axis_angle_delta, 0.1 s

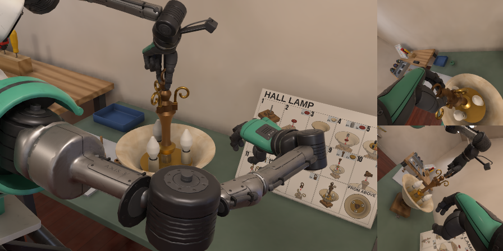R 491 -340 992, 35 47 -81, 0 86 50, 28, tips 15 25 124, 24 68 125, 6 69 125, -10 40 66, -21 39 60. L 493 -70 1088, 0 2 -100, -48 -88 -2, 19, tips 15 -29 124, 24 -63 125, 5 -64 125, -10 -43 56, -22 -42 51. Base. Camera -201 -813 1504, 64 61 -47, 69 -72 1

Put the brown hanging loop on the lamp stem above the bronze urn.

right position: 0.0 0.1 0.0; gripper: 2.8; thumb: 0.0 0.0 0.0; index: 0.0 0.0 0.0; middle: 0.0 0.0 0.0; ring: 0.0 0.0 0.0; little: 0.0 0.0 0.0
left position: 0.0 0.0 0.0; rotation: -0.02 0.00 -1.00 22.4; gripper: 0.4; thumb: 0.0 -1.6 -0.5; index: -0.1 0.8 -0.2; middle: 0.1 0.8 -0.3; ring: 0.0 0.1 0.0; little: 0.1 0.0 0.0
base: 0.0 0.0 0.0
